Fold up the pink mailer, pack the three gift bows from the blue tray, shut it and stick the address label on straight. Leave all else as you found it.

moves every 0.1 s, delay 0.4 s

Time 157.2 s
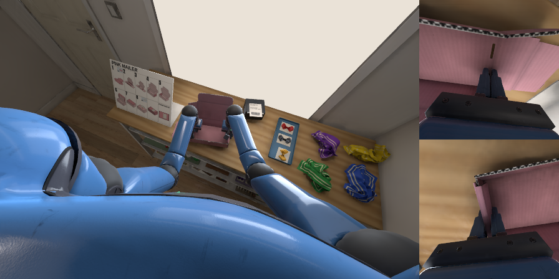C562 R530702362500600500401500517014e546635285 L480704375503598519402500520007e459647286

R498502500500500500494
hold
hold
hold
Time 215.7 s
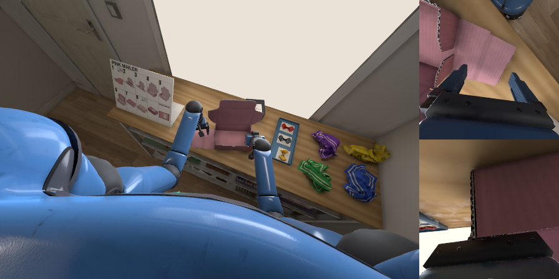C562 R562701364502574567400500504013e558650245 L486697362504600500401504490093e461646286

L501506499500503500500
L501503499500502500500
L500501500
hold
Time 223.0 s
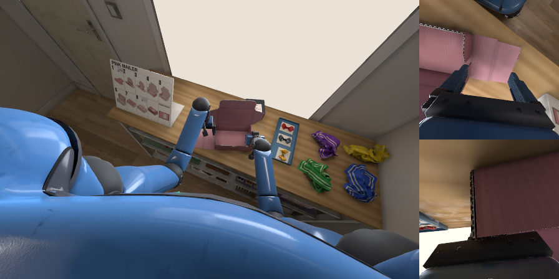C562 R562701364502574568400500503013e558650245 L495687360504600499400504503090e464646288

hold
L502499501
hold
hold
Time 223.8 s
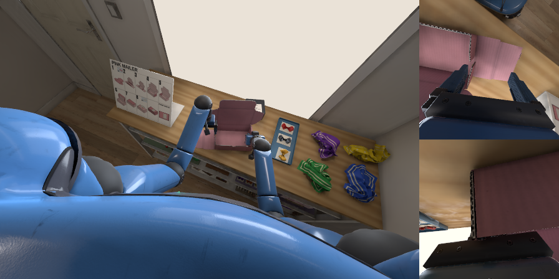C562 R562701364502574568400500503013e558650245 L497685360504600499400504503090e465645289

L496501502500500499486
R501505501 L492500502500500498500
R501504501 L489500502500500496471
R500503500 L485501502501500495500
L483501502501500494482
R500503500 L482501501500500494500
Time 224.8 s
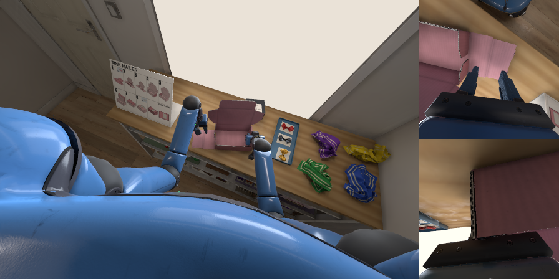C562 R562701364502573568400500504013e558650245 L488685360515599500401515503044e459647285

R501503501502500502500 L485506501501499488492
R501503501502500503500 L487508501501500488500
R501503501502500503500 L488509501501499487495
R501502500503500503500 L489511501501499487500
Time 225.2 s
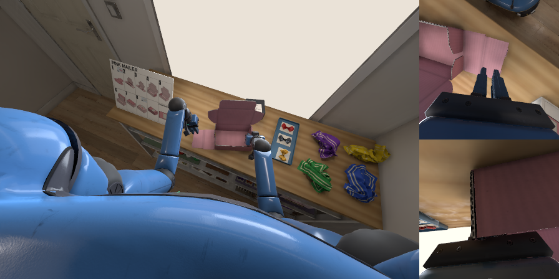C562 R562701364502573568400500503013e558650244 L481686361528596502404528503012e456648282

R501502500503499503500 L490514501502499488500
R501503501502499503500 L494516501501499488500
R501503501502500503500 L498517501500499489500
L501515501500499490500
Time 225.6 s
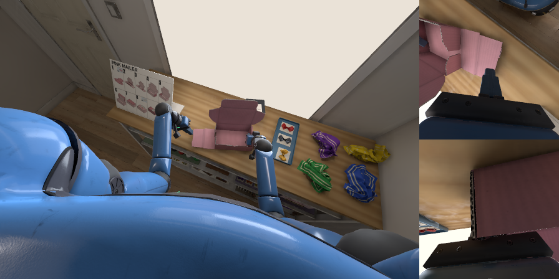C562 R562701364500573568400496504013e558650245 L475689361547588504412547503000e452649280

R500503501502500501500 L502513500500499492500
L501509500500500495500
L500506500500500497500
L500503500500500499500
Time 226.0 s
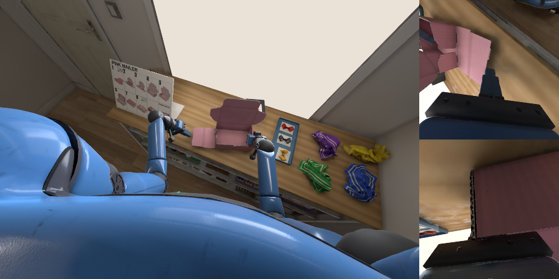C562 R562701364496573568400491504013e559650245 L473696361562579506421562502000e450649279

hold
hold
hold
hold
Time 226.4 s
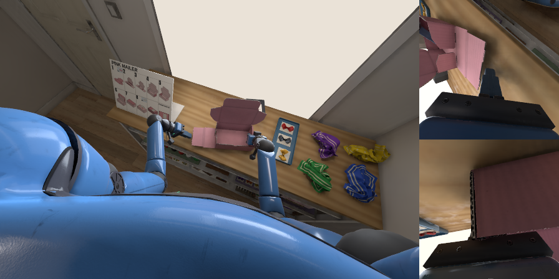C562 R562701364496573568400491504013e559650245 L473700361567574506426567502000e449649279

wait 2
L500501500
L501502500500500499500
L502503500500500498500
L503503501500500498500
L505503501500500497500
L506503500500500497500
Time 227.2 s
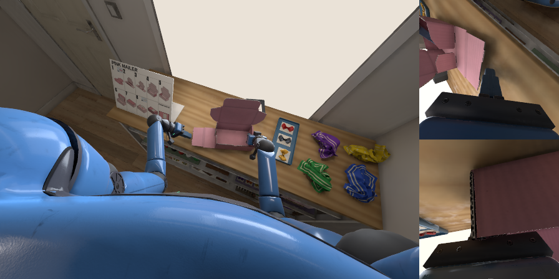C562 R562701364496573568400491504013e559650245 L473700361567574506426567502000e449649279

L507502500
L508501500
L508499500
L508498500
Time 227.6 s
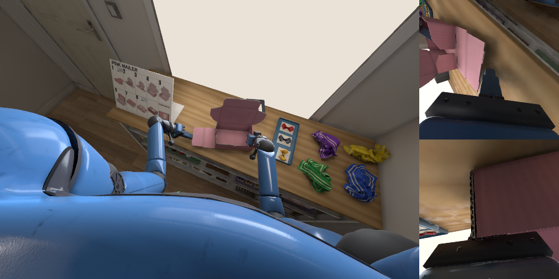C562 R562701364496573568400491504013e559650245 L475702361570571506429570502000e449648280

L507497500
R500504501502499498500 L506495500
R499504501502499497500 L505494500
R499505501502500496500 L505494500
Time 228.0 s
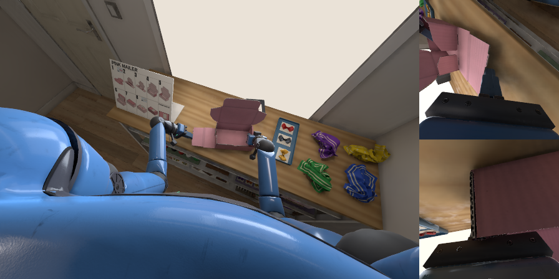C562 R562701364496573568400491504013e559650245 L478701361571571506429571502000e449649279

R499506501503500496500 L505494500
R499507501503500496500 L505493500
R500507501503500497500 L503494501
R500508500503500498500 L502495502
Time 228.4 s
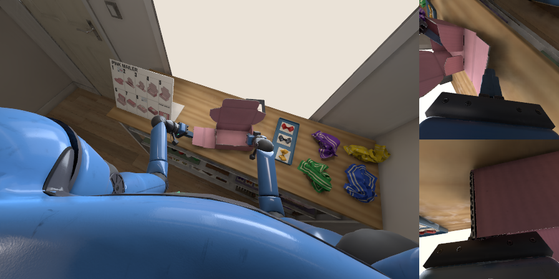C562 R562701364499574568400495504013e558650245 L480699361571571506429571502000e450649279

L501496502
hold
hold
L501500501
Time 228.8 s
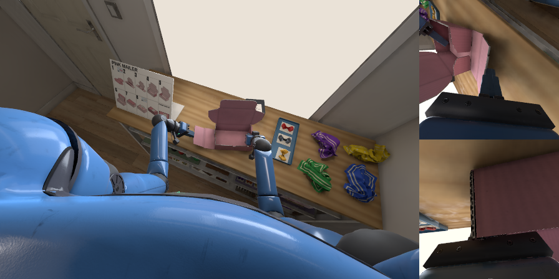C562 R562701364502574568400499503013e558650246 L481696361571571506429571502000e450649278

R500508501503500499500
hold
hold
hold
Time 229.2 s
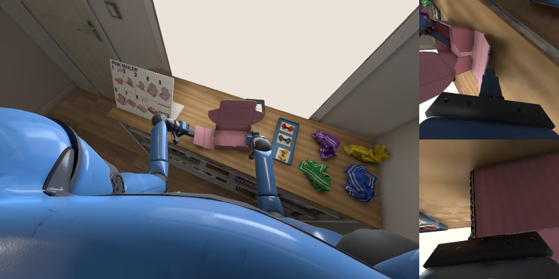C562 R562701364502574568400500503013e558650245 L481696361571571506429571502000e450649278

hold
L500501502
hold
L501500502
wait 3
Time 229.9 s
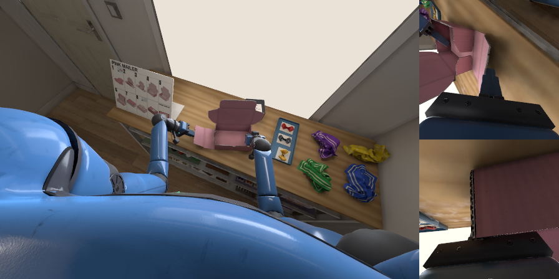C562 R562701364502574568400500503013e558650246 L481696361571571506429571502000e450649278

hold
L501500501
L502498501
L504497501
L504496501499501500514
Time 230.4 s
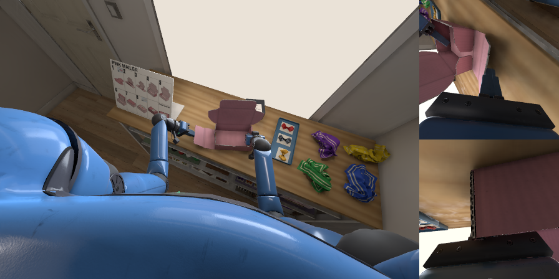C562 R562701364503574568400500504013e558650246 L481695361571571506429571503000e450649279

L504496501499501500507
L504496502
L505496501500500501500
L505496501500500501503
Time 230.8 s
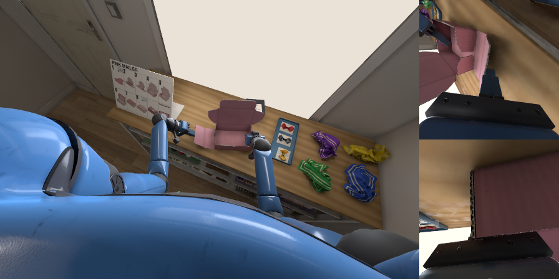C562 R562701364503574568400500503013e558650246 L482694361571571506429571503000e450649278

L505497501
L504497501
L504497501500500501500
L505497501499500501507
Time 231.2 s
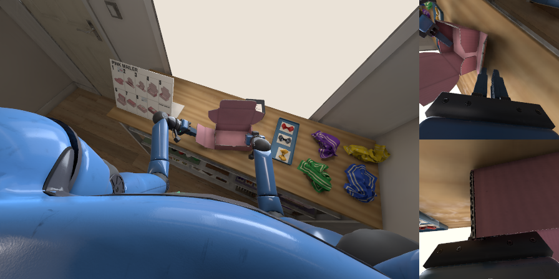C562 R562701364503574568400500504013e558650246 L484692361570571505429570503004e451649279

L505496501
L505496501500500501500
L505497501
L504497501499501501506
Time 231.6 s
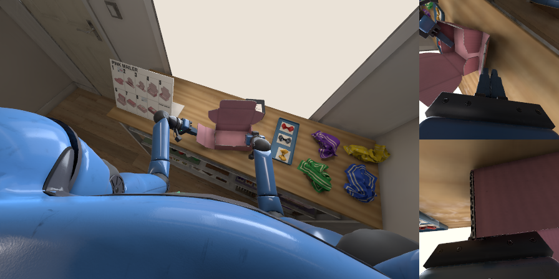C562 R562701364503574568400501504013e558650246 L485690361569572505428569503013e451649278

L504497501
L505497502
L505497501500500501500
L505497501500500501505
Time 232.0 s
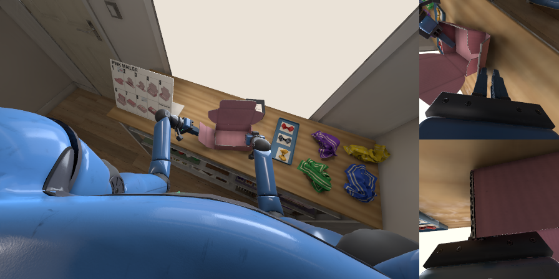C562 R562701365503574568400501503013e558650246 L487689361569573505427568502019e452649278

L505497501
L505498501499500501500
L506498501499500501506
L506498501500500501500
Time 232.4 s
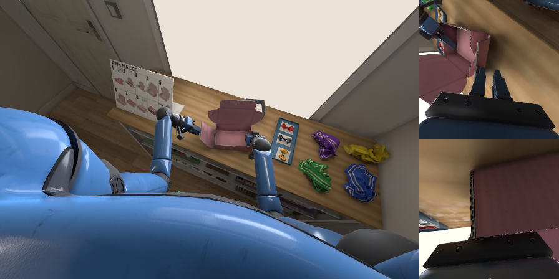C562 R562701365503574568400500504013e558650246 L489687361568574504426567503024e452649279

L506498501
L506498501500501501500
L506498501499501501500
L506498501499500501505
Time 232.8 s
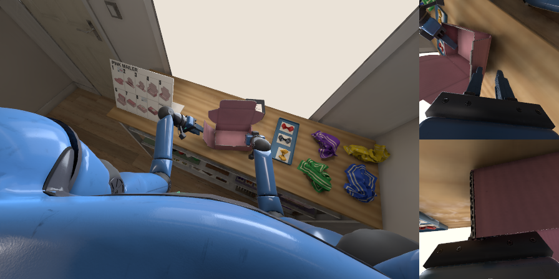C562 R562701364503574568400500504013e558650246 L491685361567575503425566503030e453649279

L506499501
L505499501
L505499500500500501504
L506500500
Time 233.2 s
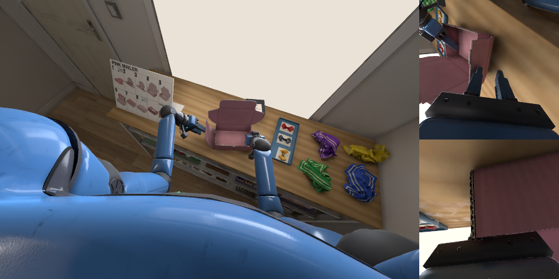C562 R562701365503574568400500503013e558650246 L493684361566575502425566503035e453649280

L507500501499501501500
L507500501
L506500501499500501504
L506501501
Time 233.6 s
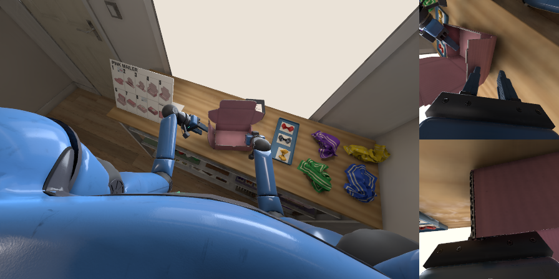C562 R562701364502574568400500503013e558650246 L495684360565576503424565503039e454649280

L506500501500500501500
L506500501500501501500
L507500501500501501503
L506501501
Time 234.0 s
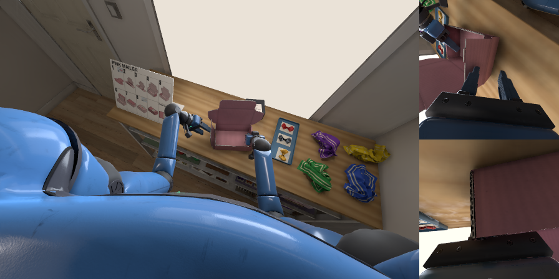C562 R562701364503574568400500503013e558650246 L497683360564577501423564502043e454649280

L506501501499500501500
L506501501
L506501501500500501500
L506501501500500501500
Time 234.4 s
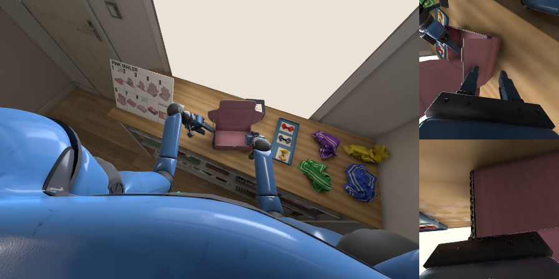C562 R562701364503574568400500503013e558650246 L500683360563578501422563503046e455648281

L507502501499501501505
L507502501499501501500
L506502501500500502504
L506502500
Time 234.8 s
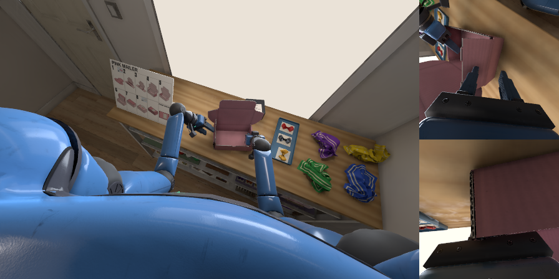C562 R562701365503574568400500503013e558650246 L502683360562579501421562503046e456648281

L506503500499500501500
L506504500499501501500
L506504501499501501500
L506504501
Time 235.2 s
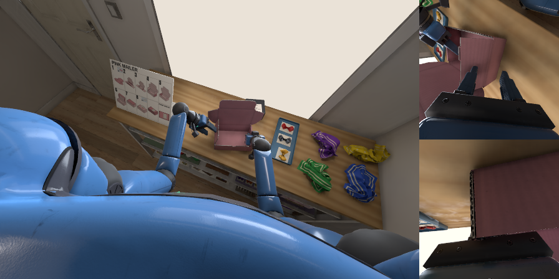C562 R562701364503574568400500503013e558650246 L504684360560580500420560503050e456648282

L506504501499500501500
L506504501499500502500
L506504501500501502505
L506505500500501502500
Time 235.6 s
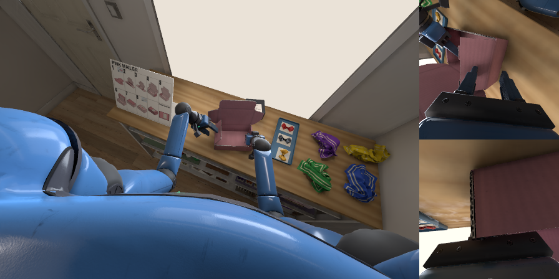C562 R562701365502574568400500503013e558650246 L507685360560580498420560503050e457648283

L506505500
L505505500499500502500
L506504501
L506504501500501502500
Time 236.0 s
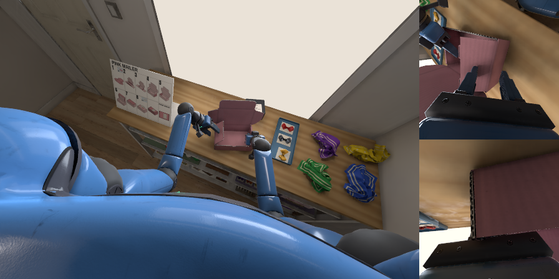C562 R562701364502574568400500503013e558650246 L509686360558581498419558503050e458648283

L505505501500501503500
L504505501500500503500
L504504501500500502503
L503502501500500501503
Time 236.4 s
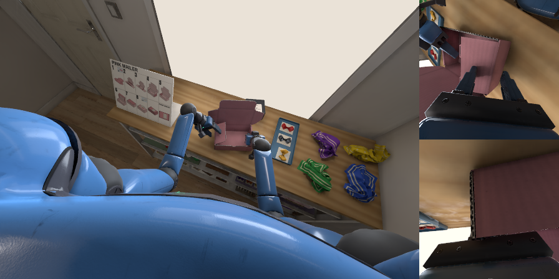C562 R562701365503574568400501503013e558650246 L511688359556583497417556503055e459647284

L502502501500500500503
L501502501500500500503
L501502501499500500495
hold
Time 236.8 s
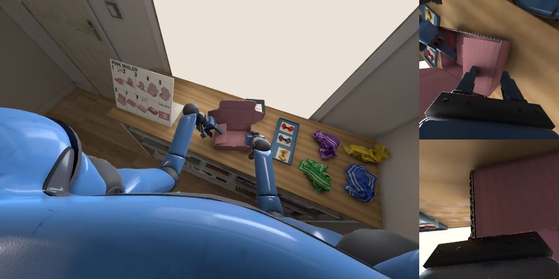C562 R562701365503574568400501503013e558650246 L512689359553584498416554503055e460647284

L501501501
L501501501500500501504
hold
hold
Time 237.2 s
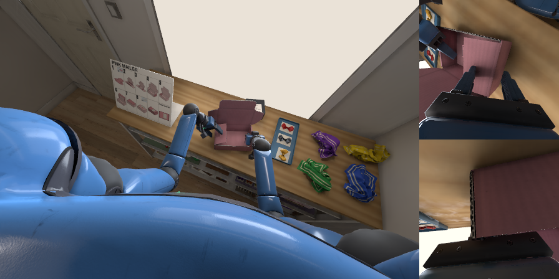C562 R562701365503574568400500503013e558650246 L512689359554584497416554503058e460647284

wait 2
L501502501500500502497
L501503501500500503507
L502504501500500504507
L502504501500500505500
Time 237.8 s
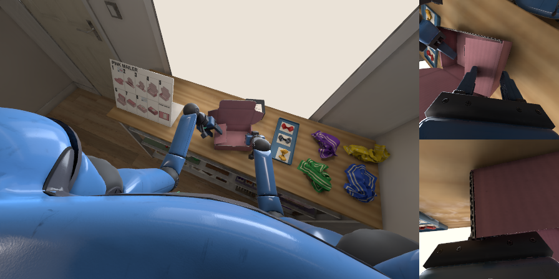C562 R562701365503574568400500503013e558650246 L512689359554584498416554503052e460647284

L501505501500500506505
L501505501500500506500
L501505501500500506490
L501504501500501506500
